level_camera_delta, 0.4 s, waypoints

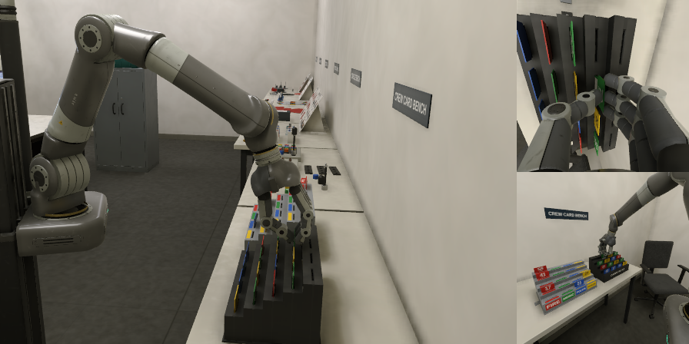R 91 406 997, 35 94 -3, 93 -35 -7, 0, tips 0 -12 176, 30 10 178, 0 10 178, -30 11 178. Base. Camera 567, 1 26 97, 100 -2 0

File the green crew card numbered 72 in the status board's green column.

R502458500501500521500t500512495i500494498m500495497r500495498 B500500500
